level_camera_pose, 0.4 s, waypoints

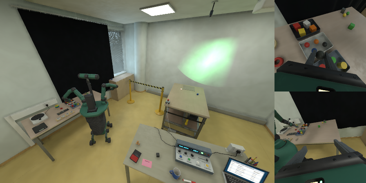R -696 1017 1975, -83 49 26, 31 3 95, 110. L -1614 1248 1798, -14 79 59, 97 -1 24, 34. Base. Camera 1377, 0 47 88, 100 0 0
R326754744417549526531503595110 L096812699486579559597499524034 B500500500

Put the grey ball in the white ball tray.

L088826729491584554599500516001
